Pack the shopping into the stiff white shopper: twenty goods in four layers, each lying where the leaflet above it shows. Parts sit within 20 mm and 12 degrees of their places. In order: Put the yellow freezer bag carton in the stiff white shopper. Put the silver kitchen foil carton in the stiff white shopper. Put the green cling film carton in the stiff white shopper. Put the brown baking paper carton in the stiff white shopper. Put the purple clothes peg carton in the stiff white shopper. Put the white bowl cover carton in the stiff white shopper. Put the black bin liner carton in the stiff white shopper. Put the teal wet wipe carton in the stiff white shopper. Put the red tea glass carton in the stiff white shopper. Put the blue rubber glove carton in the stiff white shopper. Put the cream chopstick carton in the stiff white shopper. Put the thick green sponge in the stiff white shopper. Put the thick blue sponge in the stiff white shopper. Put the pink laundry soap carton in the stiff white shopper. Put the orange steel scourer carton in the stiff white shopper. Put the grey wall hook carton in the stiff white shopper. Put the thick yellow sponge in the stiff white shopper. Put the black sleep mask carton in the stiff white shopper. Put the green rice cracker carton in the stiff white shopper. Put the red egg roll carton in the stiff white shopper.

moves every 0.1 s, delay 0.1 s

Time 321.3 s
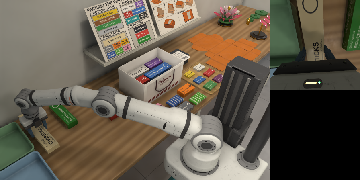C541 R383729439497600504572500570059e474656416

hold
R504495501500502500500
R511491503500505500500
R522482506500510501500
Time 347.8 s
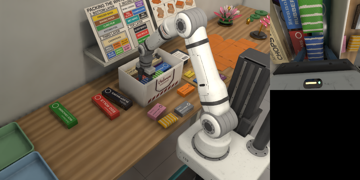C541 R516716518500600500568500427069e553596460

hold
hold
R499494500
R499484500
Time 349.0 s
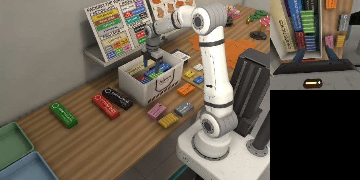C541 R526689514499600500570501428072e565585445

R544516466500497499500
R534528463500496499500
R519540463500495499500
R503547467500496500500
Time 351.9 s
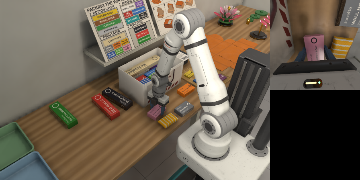C541 R532742487500600500577500437059e551596459

R500498500
R500488500
R500476500500500500490
R500469499
R500470499
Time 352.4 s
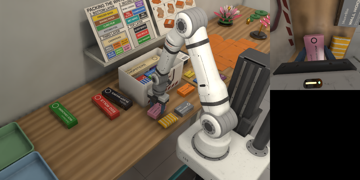C541 R532737487500600500577500437059e554593456

R500481500
R500492500
hold
hold
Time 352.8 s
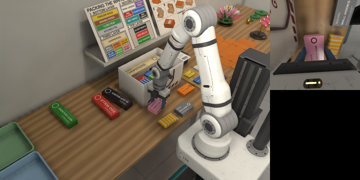C541 R532729486500600500577500437059e558589450

hold
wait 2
R503489501
R507477503500501500500
R513461507500502500500
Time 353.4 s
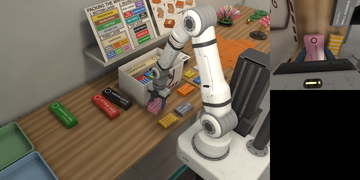C541 R532728487500600500577500437059e559588449

R516452512500502500500
R518448519500502500500
R519449525500503499500
R519454534500503499500
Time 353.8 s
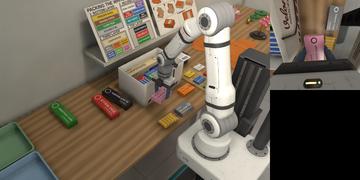C541 R538710491499600500576500435059e570582438

R518460541500503500500
R517469548500503500500
R515476553500503499500
R513484557500503499500
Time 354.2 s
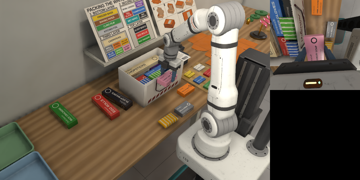C541 R546694506499600500573500431059e575581436

R512490559
R511497560501502500500
R509501560501503500500
R507505560
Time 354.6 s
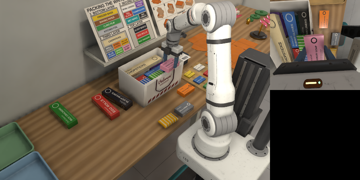C541 R552689533500600499570499429059e573589456

R507506558501502500500
R506506547
R504503533501501500500
R501501517
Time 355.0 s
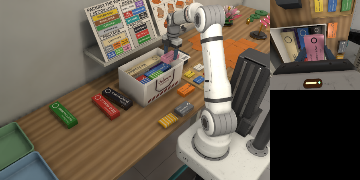C541 R554691552500600499568500427059e572596468

R500500508
hold
hold
hold
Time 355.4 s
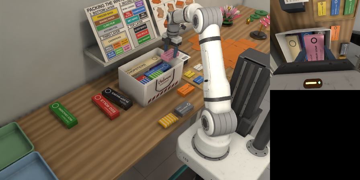C541 R555692557500600500568500427059e572599472

R500508500
R501519500
R501534500
R501543499
R502543497
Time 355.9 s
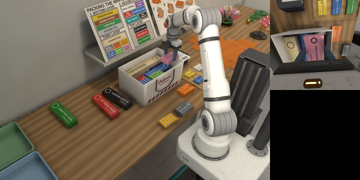C541 R555701557500600500568500427059e571602476

R504536495
R503524496
R502515498
R500508499
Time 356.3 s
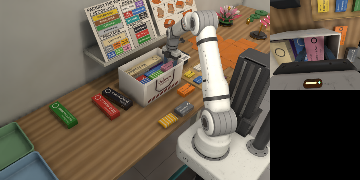C541 R556714556500600500568500427059e571605479

R500504499
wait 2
R500503500499500500514
R500503499500500500508
hold
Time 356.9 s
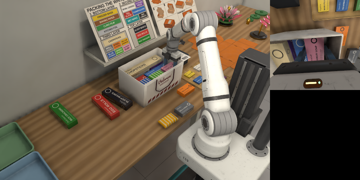C541 R556716556500600500568500427059e571606480

hold
hold
hold
R500494501
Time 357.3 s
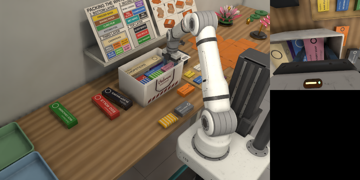C541 R556716556500600500568500427067e571606480

R500485501
R499471501
R497457503
R495447503
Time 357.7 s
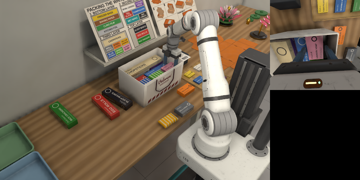C541 R556706556500600501568500427067e572602476

R495442500
R498447489499501500505
R503457475
R509474460
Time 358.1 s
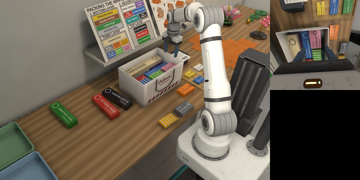C541 R555687554500600500568500426071e573597470

R513489449
R518504445500501500500
R522516447
R525529458
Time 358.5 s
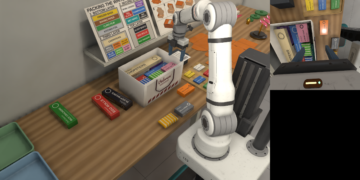C541 R561684534500600501567501426072e576587453

R527541472499501500500
R527549489
R526553502
R524553511500501499500
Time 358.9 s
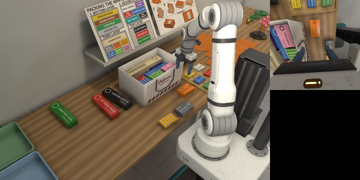C541 R571701525499600500566500425072e580585450

R522553517
R519546517
R514535514
R509521510
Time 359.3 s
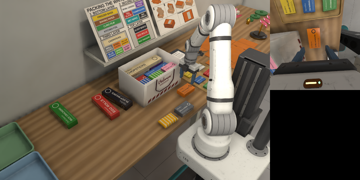C541 R580721531500600500566500424072e582594466

R504510505
R501504502
hold
hold
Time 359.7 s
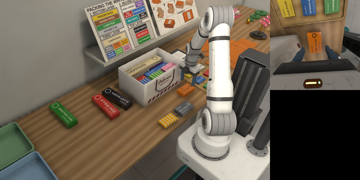C541 R581725533500600500566500424072e583597471

hold
R500508500
R500518500
R500530500
R501534500
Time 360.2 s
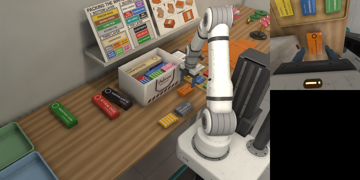C541 R581730533500600500566500424072e583599473

R500530500
R500521500
R500511500
hold
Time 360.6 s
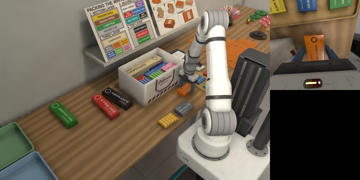C541 R581741533500600500566500424072e583605480

hold
R500499500500500501480
hold
R500500500500500500500
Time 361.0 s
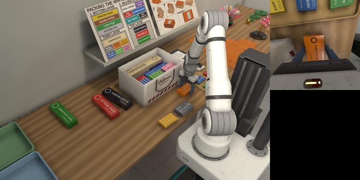C541 R582741533499600500566500424063e583606481

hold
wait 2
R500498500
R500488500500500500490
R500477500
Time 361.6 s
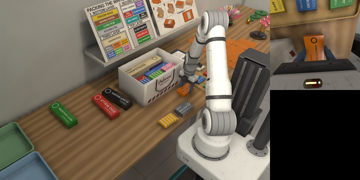C541 R582741533500600500566500424059e583606481

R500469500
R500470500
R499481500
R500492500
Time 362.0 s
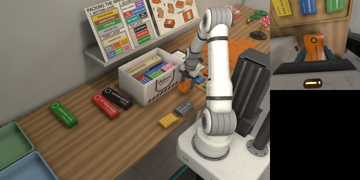C541 R582731533500600500566500425060e583600475

hold
R500500500
hold
hold
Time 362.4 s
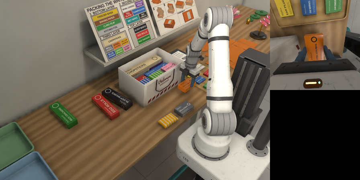C541 R582729533500600500566500424059e583599473

hold
R499491496
R497480491
R494465484
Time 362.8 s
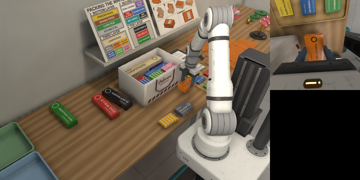C541 R581727532500600500566500424059e583598473

R490455480
R485449480
R480449482499499500500
R473451488
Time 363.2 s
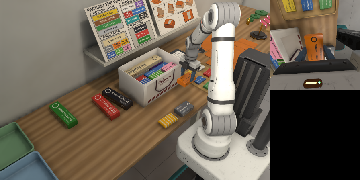C541 R577709525500600501566500425059e582589458

R467454495
R460461505499499501500
R454469514
R451479522
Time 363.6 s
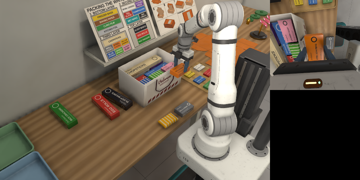C541 R560690525499600499567500426059e577584447

R450487527
R451494531
R452499533500499501500
R453504535
